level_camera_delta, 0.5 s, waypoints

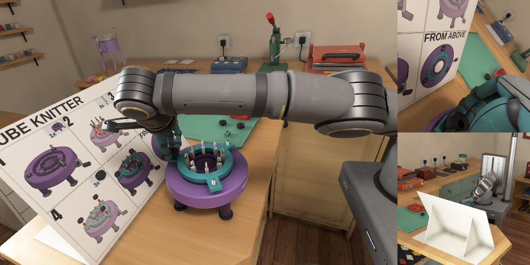R -97 305 428, 0 100 0, 19 0 98, 19, tips 14 24 104, 18 55 105, 3 55 105. Base. Camera 425, -6 52 85, 99 11 0

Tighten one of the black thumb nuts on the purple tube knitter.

R501499499500500500513t499492500i500509500m500508500 B500500500
